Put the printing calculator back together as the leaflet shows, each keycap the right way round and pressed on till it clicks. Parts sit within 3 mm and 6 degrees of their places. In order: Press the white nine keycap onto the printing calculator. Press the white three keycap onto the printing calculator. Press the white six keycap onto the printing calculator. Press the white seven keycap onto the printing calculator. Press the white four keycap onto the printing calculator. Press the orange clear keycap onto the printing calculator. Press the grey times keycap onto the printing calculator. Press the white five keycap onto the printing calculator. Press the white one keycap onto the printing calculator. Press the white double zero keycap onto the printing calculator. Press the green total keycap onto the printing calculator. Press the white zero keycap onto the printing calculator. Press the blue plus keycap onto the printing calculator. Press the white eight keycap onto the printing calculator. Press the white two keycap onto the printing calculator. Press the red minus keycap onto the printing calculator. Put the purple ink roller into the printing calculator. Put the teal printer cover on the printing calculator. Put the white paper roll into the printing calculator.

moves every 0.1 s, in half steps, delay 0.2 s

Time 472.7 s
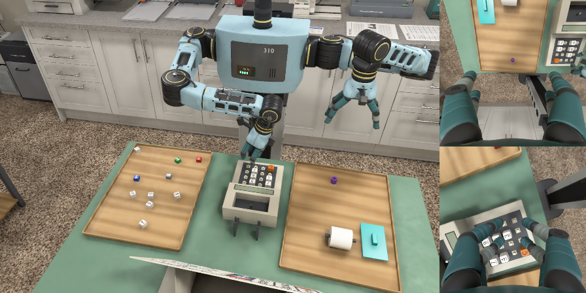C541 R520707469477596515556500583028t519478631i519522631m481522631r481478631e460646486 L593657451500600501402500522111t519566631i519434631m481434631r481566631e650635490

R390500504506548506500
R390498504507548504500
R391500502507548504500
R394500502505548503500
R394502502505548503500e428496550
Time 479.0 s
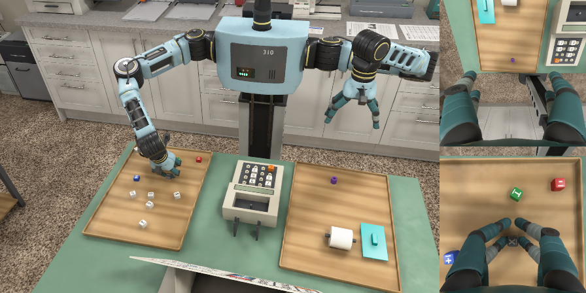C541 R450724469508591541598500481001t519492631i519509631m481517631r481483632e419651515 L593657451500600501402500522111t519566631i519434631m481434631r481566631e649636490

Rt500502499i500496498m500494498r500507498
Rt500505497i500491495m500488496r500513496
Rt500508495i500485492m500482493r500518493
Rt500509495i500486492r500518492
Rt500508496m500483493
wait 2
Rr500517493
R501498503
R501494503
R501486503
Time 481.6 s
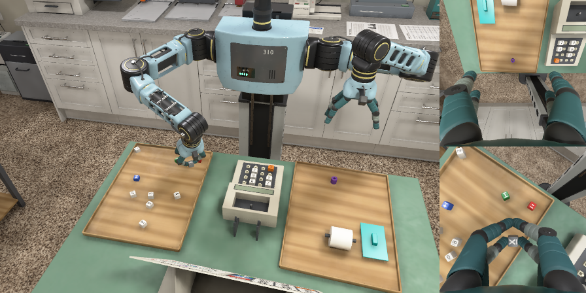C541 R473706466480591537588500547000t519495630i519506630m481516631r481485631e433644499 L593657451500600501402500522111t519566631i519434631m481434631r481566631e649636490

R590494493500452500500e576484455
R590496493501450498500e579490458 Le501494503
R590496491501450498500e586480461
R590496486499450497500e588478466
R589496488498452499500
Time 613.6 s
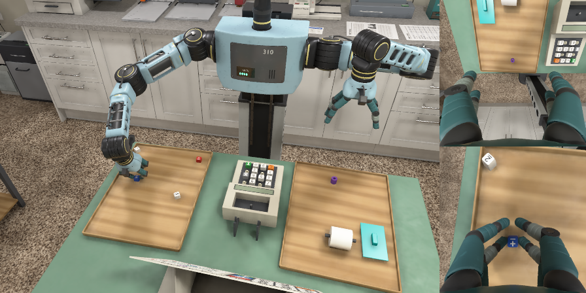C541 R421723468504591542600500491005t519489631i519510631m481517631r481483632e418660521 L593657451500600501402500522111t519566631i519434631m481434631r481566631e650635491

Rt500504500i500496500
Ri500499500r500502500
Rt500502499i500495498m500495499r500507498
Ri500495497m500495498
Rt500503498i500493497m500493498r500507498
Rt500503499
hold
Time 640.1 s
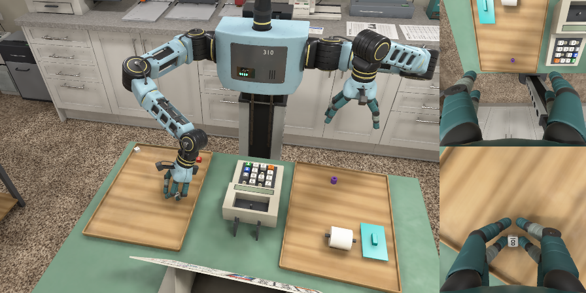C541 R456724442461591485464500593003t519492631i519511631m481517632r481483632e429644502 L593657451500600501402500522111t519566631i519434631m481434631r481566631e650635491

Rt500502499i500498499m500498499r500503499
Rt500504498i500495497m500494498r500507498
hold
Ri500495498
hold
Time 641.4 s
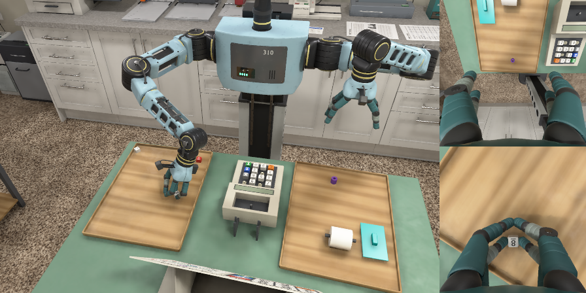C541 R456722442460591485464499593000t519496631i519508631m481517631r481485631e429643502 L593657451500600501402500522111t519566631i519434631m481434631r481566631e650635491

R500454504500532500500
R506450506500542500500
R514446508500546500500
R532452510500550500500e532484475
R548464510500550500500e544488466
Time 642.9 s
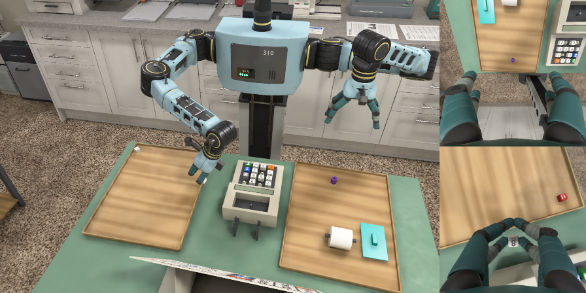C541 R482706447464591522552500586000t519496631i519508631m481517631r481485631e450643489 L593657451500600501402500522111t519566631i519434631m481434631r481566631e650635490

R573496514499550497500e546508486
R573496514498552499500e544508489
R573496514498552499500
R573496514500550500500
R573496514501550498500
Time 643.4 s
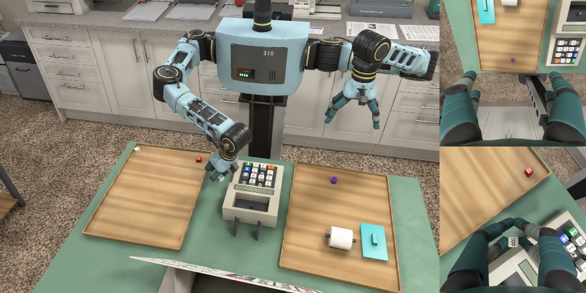C541 R497706449474591533579500562000t519496631i519508631m481517631r481485631e460644486 L593657451500600501402500522111t519566631i519434631m481434631r481566631e650635490

R574496512501550498500
R574496512500550500500
R574496512498550499500
R572496513498550499500
R567498512498550499500e524504498
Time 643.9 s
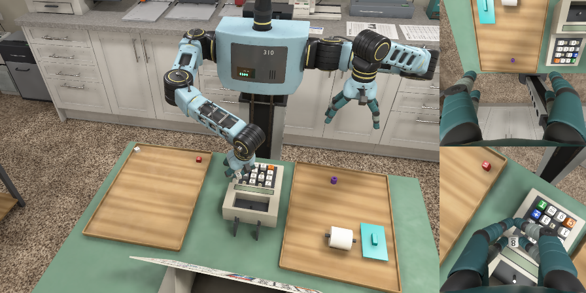C541 R513705451487591540595500530000t519496631i519508631m481517631r481485631e468647484 L593657451500600501402500522111t519566631i519434631m481434631r481566631e650635491

R559502510501550498500e522504499
R553506509501550498500
R543512507499546497500
R533518508498540499500
R519520507498528499500
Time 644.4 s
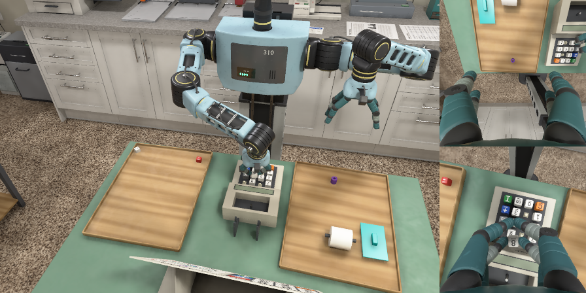C541 R527706453502591542600500495000t519496631i519508631m481517631r481485631e472649484 L594657451500600501402500522111t519566631i519434631m481434631r481566631e650635491

R511522504
R505518503
R502512504
R501506503500502500500
R498502503
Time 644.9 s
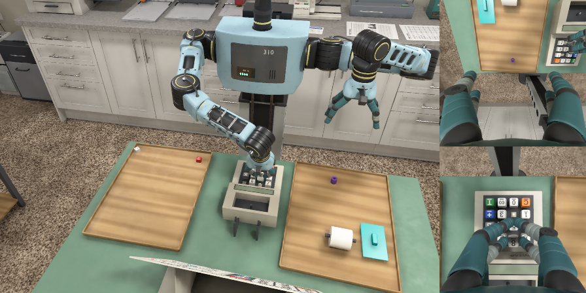C541 R531710453508591541598500480000t519496631i519508631m481517631r481485631e471651484 L593657451500600501402500522111t519566631i519434631m481434631r481566631e650635491

hold
hold
hold
R499504502
R499510502
R499514502
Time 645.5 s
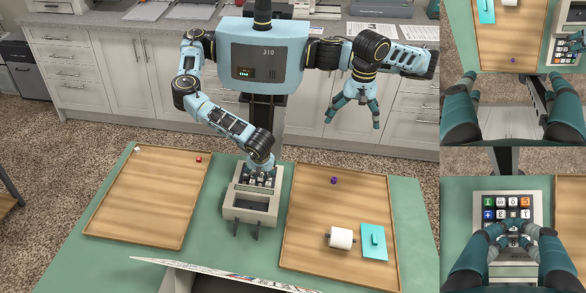C541 R531711453509591541598500479000t519496631i519508631m481517631r481485631e471651484 L593657451500600501402500522111t519566631i519434631m481434631r481566631e650635491

R499514502
hold
R498504503
hold
hold
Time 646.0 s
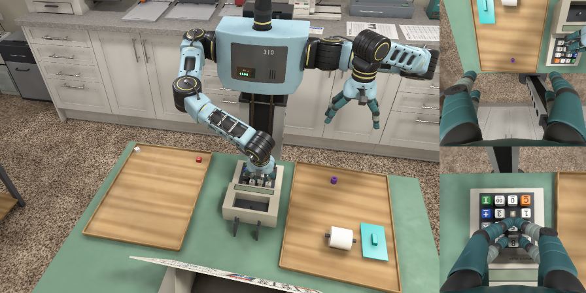C541 R531713453509591541598500479000t519496631i519508631m481517631r481485631e472653484 L593657451500600501402500522111t519566631i519434631m481434631r481566631e650635491

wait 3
R497502501
R496504502
R496508502
R498508503
R498508503
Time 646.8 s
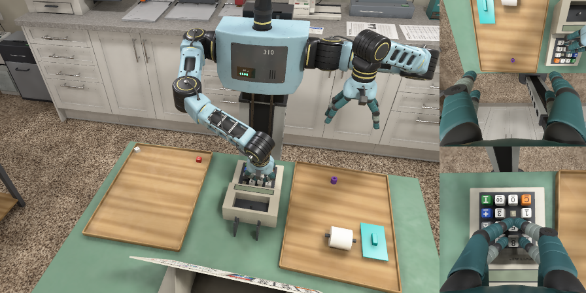C541 R530714453509591541598500479000t519496631i519508631m481517631r481485631e472653484 L593657451500600501402500522111t519566631i519434631m481434631r481566631e650635491

R499506502
hold
R499504502
hold
R498502503
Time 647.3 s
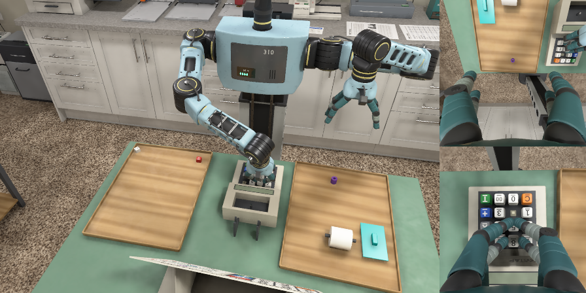C541 R530715453509591541598500479000t519496631i519508631m481517631r481486631e472654485 L593657452500600501402500522111t519566631i519434631m481434631r481566631e650635491

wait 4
R499502502
hold
hold
Rt500499499i500499499m500497499r500502499
Rt500490500i500506500m500501500r500497500
Rt500485500i500511500m500503500r500495500
Ri500511501m500504501r500494501
R496502502i500508500m500505501r500493501
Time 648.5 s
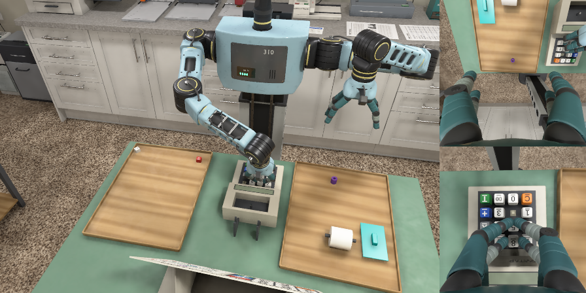C541 R531715453509591541598500479005t519490631i519511631m481516630r481485630e472654485 L594657451500600501402500522111t519566631i519434631m481434631r481566631e650635491

Rt500497500m500506501r500493501
Rm500507502r500492502
Rm500507502r500491502
Rm500508502r500490502
Rm500509502r500489503
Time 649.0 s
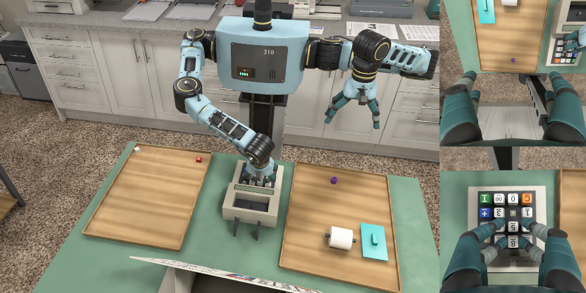C541 R531715453509591541598500479025t519480631i519520631m481517630r481484629e472654485 L594657451500600501402500522111t519566631i519434631m481434631r481566631e650635490

Rr500488503
Rm500510502r500487503
Rm500511502r500486503
Rm500512503r500485503
Rr500484504
Rm500513503r500483504
Rt500505500i500495500m500505502r500493502
Rm500504501r500495501
Rt500505500m500503501r500496501
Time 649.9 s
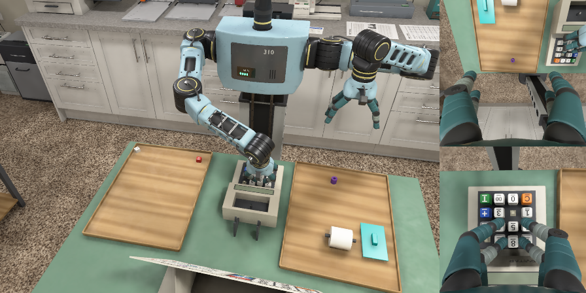C541 R531715453509591541598500479023t519481631i519520631m481517630r481484630e472654485 L594657451500600501402500522111t519566631i519434631m481434631r481566631e650635490

Rt500505500i500495500
Rt500505500i500495500
Rt500505500i500495500
Rt500505500i500495500
Rt500505500i500495500
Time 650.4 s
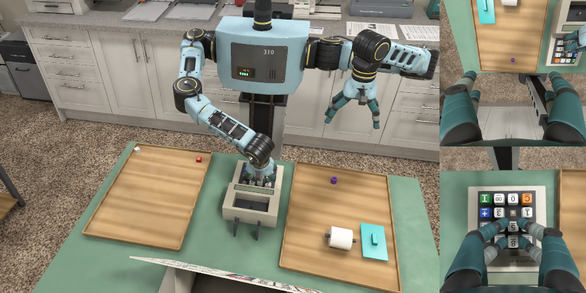C541 R531715453509591541598500479007t519489631i519512631m481517630r481484630e472654485 L594657451500600501402500522111t519566631i519434631m481434631r481566631e650635490

Rt500505500i500495500
Rt500504500i500495500
Rt500501499i500498499m500500501r500499501
Rt500502498i500496497m500497499r500502500
hold
Ri500496498m500497499
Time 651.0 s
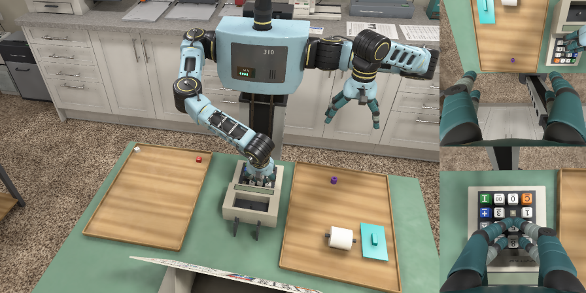C541 R530715453509591541598500479000t519494630i519507630m481517630r481485630e472654485 L593657451500600501402500522111t519566631i519434631m481434631r481566631e650635490

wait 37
R499500502
R499498502
hold
hold
Rm500498500
hold
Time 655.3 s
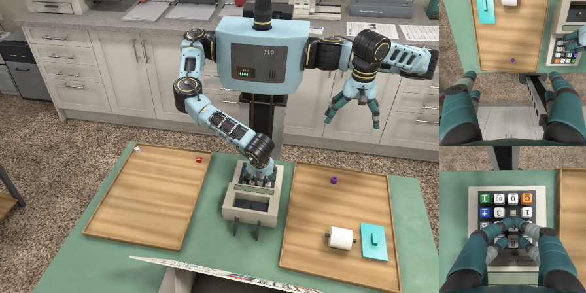C541 R531715453509591541598500479000t519494630i519507630m481516630r481484630e472654485 L593657451500600501402500522111t519566631i519434631m481434631r481566631e650635491

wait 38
R498500503
hold
hold
R498500503500502500500
hold
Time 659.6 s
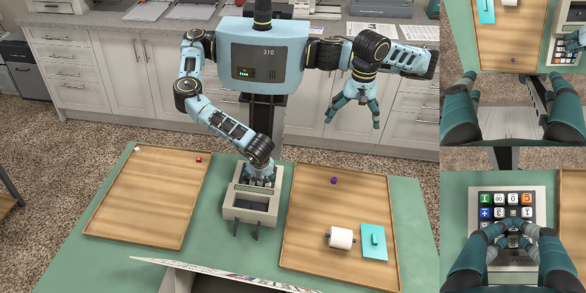C541 R531715453509591541598500479000t519494630i519507630m481516630r481484630e472654485 L593657451500600501402500522111t519566631i519434631m481434631r481566631e650635491

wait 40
R500500504
hold
hold
R500500504
hold
hold
hold
hold
hold
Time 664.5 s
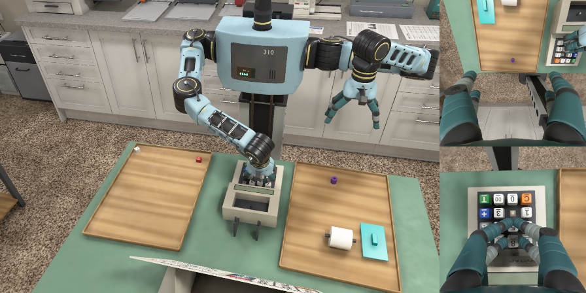C541 R531715453509591541598500478000t519494630i519507630m481516630r481484630e472654485 L593657451500600501402500522111t519566631i519434631m481434631r481566631e650635491

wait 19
Rt500501500i500498499r500501500
Rt500494500i500505500m500501500r500498500
Rt500487501i500512501m500504501r500495501
Rt500486501i500514501m500505501r500494501
Rm500506501r500494502
Rm500507501r500493502
Ri500502500m500508502r500492502
Rm500509502r500491502
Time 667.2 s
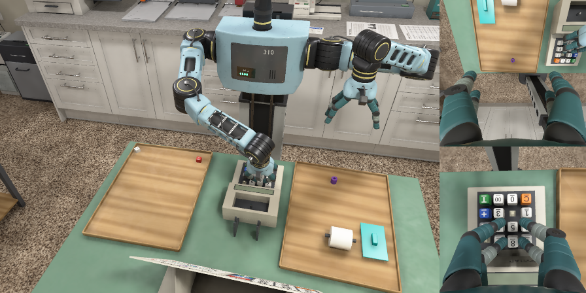C541 R531715453509591541598500478025t519480631i519520631m481517630r481484630e472654485 L593657451500600501402500522111t519566631i519434631m481434631r481566631e650635491

Rm500510502r500490502
Rr500489502
Rm500511502r500488502
Rm500512502r500488502
R501502503m500512502
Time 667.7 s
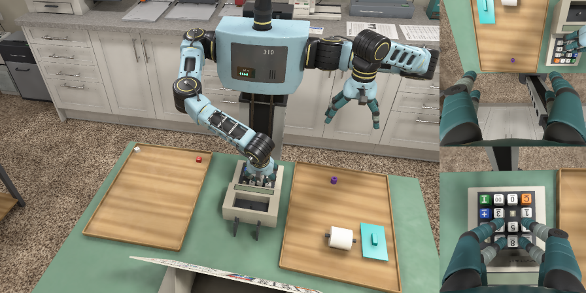C541 R531715453509591541598500478027t519479631i519522631m481518630r481479630e472654485 L593657451500600501402500522111t519566631i519434631m481434631r481566631e650635491

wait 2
Rm500506502r500497502
Rm500505502r500498502
R499500502r500499501
R499496502m500503501r500499501
R499494502r500500501
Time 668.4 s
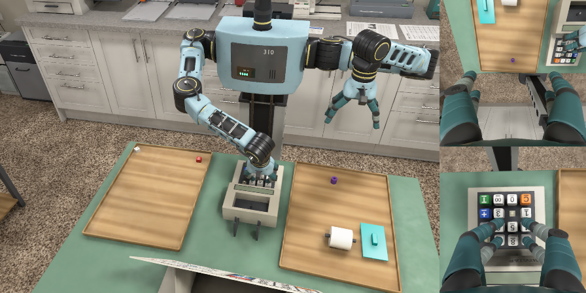C541 R531714453509591540598500478027t519479631i519522631m481525632r481475632e472654485 L593657451500600501402500522111t519566631i519434631m481434631r481566631e650635491

R499492502t500506500i500495500m500496500r500506500
Rm500493499r500509499
Rt500506500i500495500m500492499r500510499
Rt500506500i500494500m500493499r500509499
R497500501t500506500i500495500m500494500r500508499
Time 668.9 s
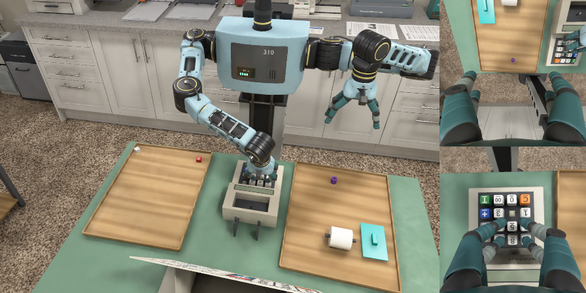C541 R531714453509591541598500478017t519485631i519517631m481521632r481481632e472653484 L593657451500600501402500522111t519566631i519434631m481434631r481566631e650635491

Rt500506500i500495500m500494500r500507499
Rt500506500i500495500m500494500r500506500
Rt500506500i500495500m500494500r500505500
Ri500495500m500494500r500505500
Ri500494500m500494500r500505500
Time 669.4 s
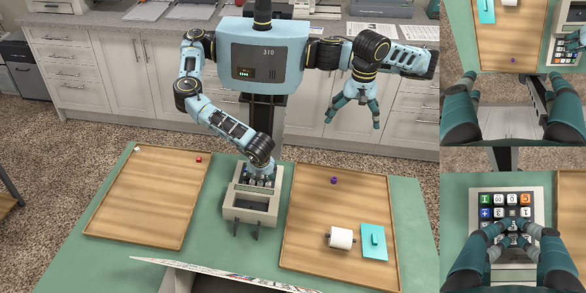C541 R531714453509591541598500478000t519494632i519510631m481512631r481491631e472653484 L593657451500600501402500522111t519566631i519434631m481434631r481566631e650635491

Rm500494500r500501500
R500502504t500504498i500496498m500497498r500504498
R501506503t500507496i500492495m500493496r500509495
R501510503t500512494i500485492m500487493r500516492
R501512503t500513494i500482491m500485492r500518491
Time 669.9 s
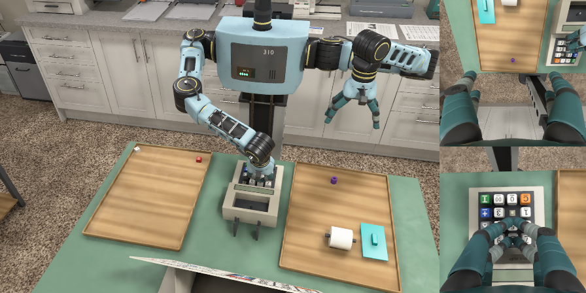C541 R531714453509591541598500478000t519496631i519508632m481507631r481493631e472653485 L593657451500600501402500522111t519566631i519434631m481434631r481566631e650635491

R501512503
R502512504
hold
hold
Rm500488494
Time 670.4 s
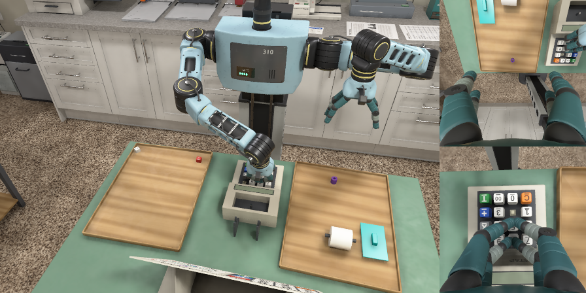C541 R531715453509591540598501478000t519497631i519508631m481504629r481493631e473654485 L593657452500600501402500522111t519566631i519434631m481434631r481566631e650635491

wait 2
R502502504
R501498503
R501494503
R501490503m500489495
R502486504t500504497i500489495m500496498r500512494
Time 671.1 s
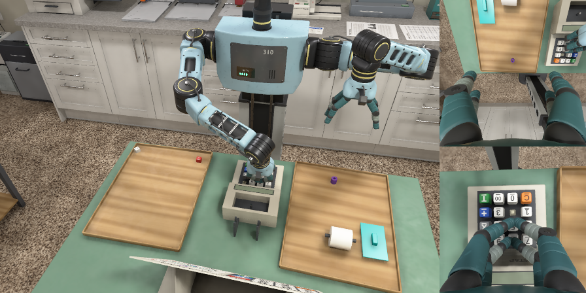C541 R531715453508591541598501478000t519497631i519508631m481503629r481492632e473654485 L593657451500600501402500522111t519566631i519434631m481434631r481566631e650635491

R502488504t500491499i500503498m500509501r500497498
Rt500482500i500513500m500518502r500487499
Rt500484500i500515500m500517502r500486500
Rt500489501
R496498502
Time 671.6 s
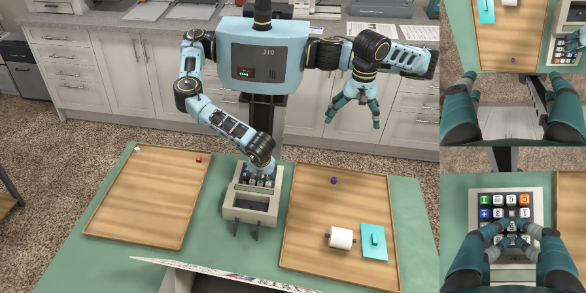C541 R531713453509591541598500478018t519482631i519516631m481517631r481483631e473653484 L594657451500600501402500522111t519566631i519434631m481434631r481566631e650635491

Ri500502500
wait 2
R499496502t500503499i500497499m500497499r500504499
R498490503t500506498i500492498m500491497r500509497
R495482504t500502499i500498499m500497499r500503499e493486500
R489478507498502499500t500505499i500493498m500493498r500507498
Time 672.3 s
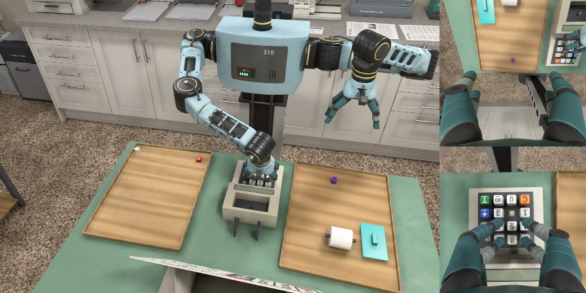C541 R531713453509591541598500478025t519479631i519521630m481521631r481480631e472653484 L594657451500600501402500522111t519566631i519434631m481434631r481566631e650635491

R478476513500508500500t500498501i500502501m500503501r500497501
R466480517500518500500
R453486523501528498500i500504502m500504502r500495502
R441490528501538498500
R428496534501544498500
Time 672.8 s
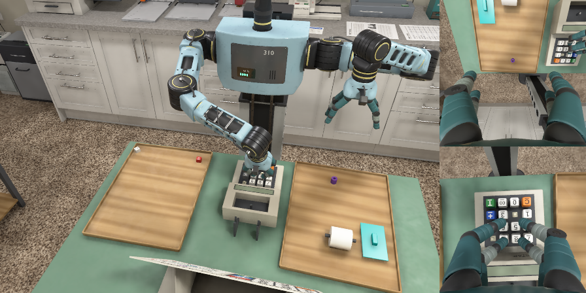C541 R528709454511591540596500472021t519481631i519518630m481518630r481482630e464651485 L594657451500600501402500522111t519566631i519434631m481434631r481566631e650635490

R421498539500546500500e386496542
R414500542502548501500e385494552
R409500543502548501500e388494563
R405500546503550499500e390496574 Le499502497
R403500545503548499500
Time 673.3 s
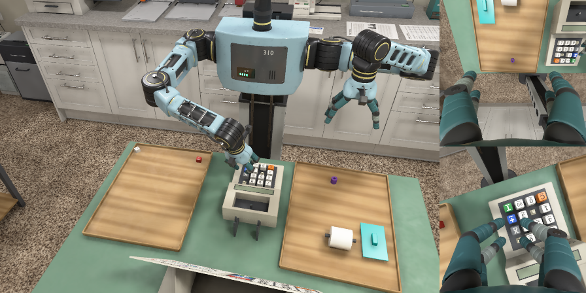C541 R513709461523591534583499444024t519480631i519520631m481520631r481480631e440650494 L593657451500600501402500522111t519566631i519434631m481434631r481566631e650635491

R403502545503548499500
R403502542500548500500
R403502542500548500500
R403502542502548501500
R404502543503548499500
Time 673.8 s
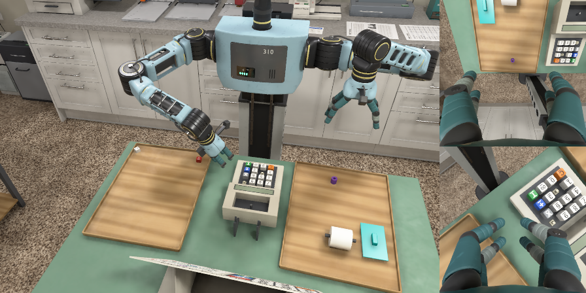C541 R494709469534591524559499419024t519480631i519520631m481520631r481480631e420650513 L593657451500600501402500522111t519566631i519434631m481434631r481566631e650635490

R406504544502548501500
R406502544502548501500
R404500543502548501500
R403500542500548500500
R403502542500548500500
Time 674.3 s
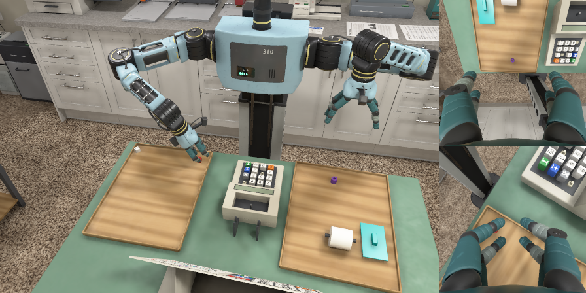C541 R474709478540591511528499404024t519480631i519520631m481520631r481480631e409648537 L593657451500600501402500522111t519566631i519434631m481434631r481566631e650635490

R403502542500548500500
R403500542502548501500
R400498543502548501500
R399500544502548501500e515486603
R399500544500548500500e520490596
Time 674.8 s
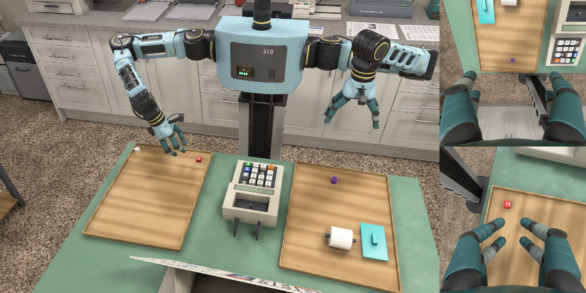C541 R454710486542591497494499400024t519480631i519520631m481520631r481480631e408644561 L593657452500600501402500522111t519566631i519434631m481434631r481566631e650635490

R400502543500548500500e523492586 Le500498500
R402504539500548500500e525492575
R407508538502548501500
R416510536502548501500
R425510532502548501500
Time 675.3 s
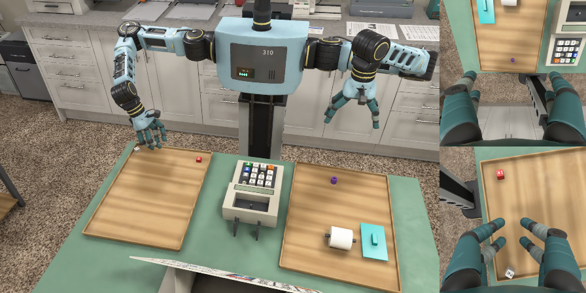C541 R433710494539591483460499408024t519480631i519520631m481520631r481480631e413642579 L593657452500600501402500522111t519566631i519434631m481434631r481566631e649635490

R434512528499548502500
R444516523499546502500
R456518518499540502500
R468520514500532500500
R479516508500522500500
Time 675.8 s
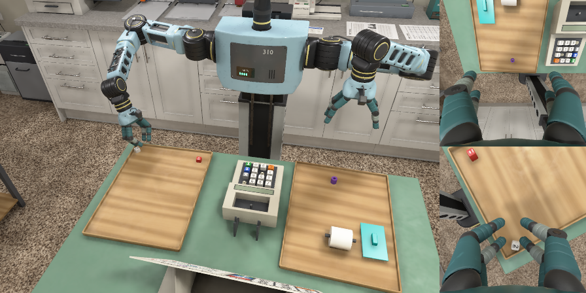C541 R419713499531591471432499426024t519480631i519520631m481520631r481480631e417640587 L593657452500600501402500522111t519566631i519434631m481434631r481566631e649635490

R487510506
R493504503
hold
hold
hold
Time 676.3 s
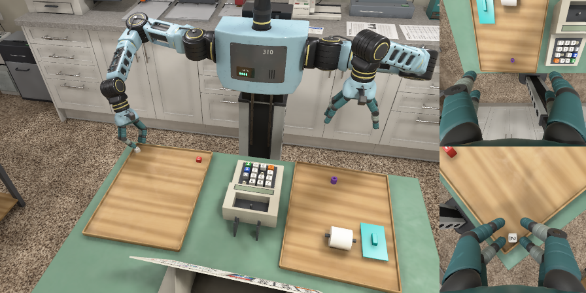C541 R415716500527591468424500435024t519480631i519520631m481520631r481480631e417640588 L593657451500600501402500522111t519566631i519434631m481434631r481566631e649635490

hold
hold
R503500502
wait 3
R502504501
R502508501
R502510501
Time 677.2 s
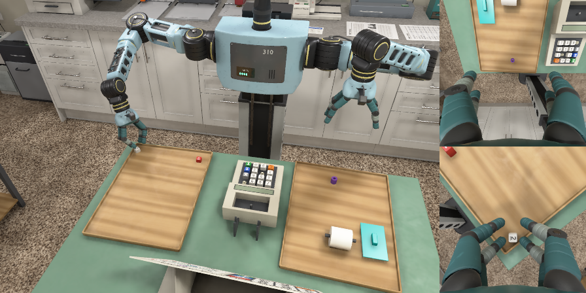C541 R415716500527591468424499435024t519480631i519520631m481520631r481480631e417639588 L593657451500600501402500522111t519566631i519434631m481434631r481566631e649635490

R502510501
hold
R502504501
hold
hold
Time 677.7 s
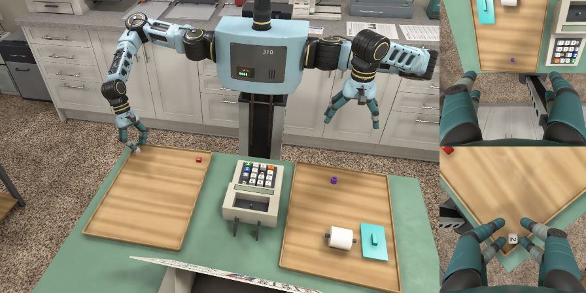C541 R415718500527591468424499435024t519480631i519520631m481520631r481480631e417640587 L593657451500600501402500522111t519566631i519434631m481434631r481566631e649635490

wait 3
R500502500
R501506498
R503512499
R504518500500502500500
R503520502
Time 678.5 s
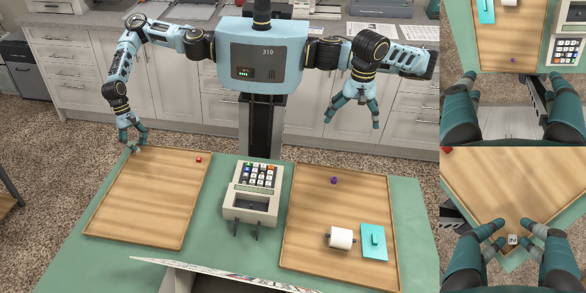C541 R415719500527591468424500435024t519480631i519520631m481520631r481480631e416640586 L593657451500600501402500522111t519566631i519434631m481434631r481566631e649635490

R503520502
R502516501
R502512501
R502508501
hold
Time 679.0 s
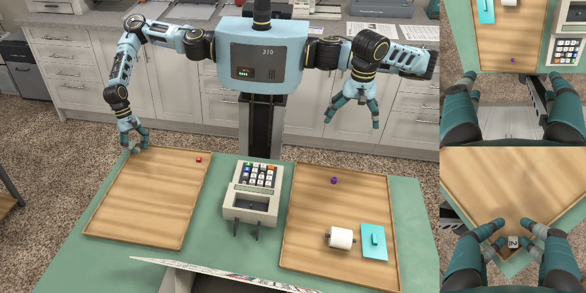C541 R416723500527591468423500436024t519480631i519520631m481519631r481480631e416640585 L593657451500600501402500522111t519566631i519434631m481434631r481566631e649635490

Rm500501500
R499500502
Rt500505500i500495500m500495500r500506500
hold
Ri500495500
Rt500505500i500495500m500501500r500501500
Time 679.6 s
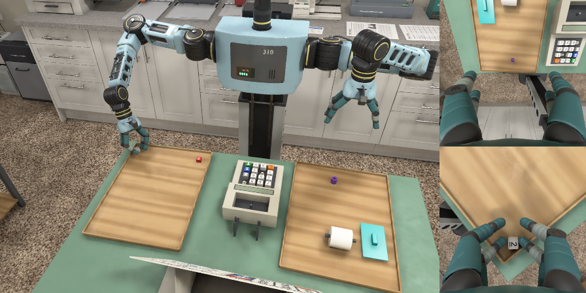C541 R416723500527591468423500436017t519484631i519517631m481516631r481483631e415640585 L593657451500600501402500522111t519566631i519434631m481434631r481566631e649635490

Ri500495500m500501500
Rt500505500i500495500
Rt500505500i500495500
Rt500505500i500495500
Rt500505500i500495500
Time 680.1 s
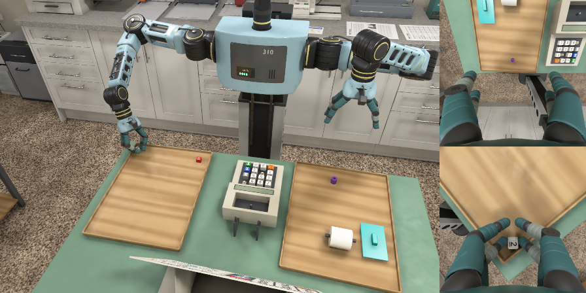C541 R416723500527591468423500436004t519490631i519510631m481517631r481483632e416640585 L593657451500600501402500522111t519566631i519434631m481434631r481566631e649635490

Rt500501500i500498499m500497499r500505499
Rt500501498i500496497m500494498r500507497
Rt500501498
Rt500503499i500495498m500492498r500508498
hold
Rm500493498
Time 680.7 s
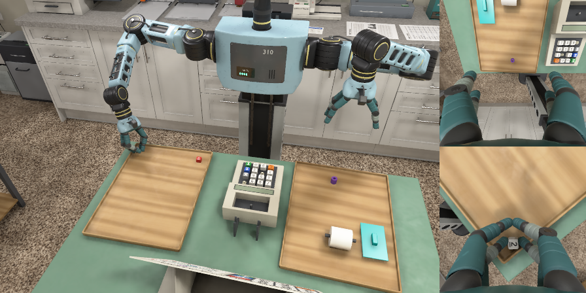C541 R416723500527591468423500436000t519493630i519506630m481516631r481485631e415640585 L593657451500600501402500522111t519566631i519434631m481434631r481566631e649635490

hold
hold
R502496501
R502490501
R501478503
R501466503e508502514
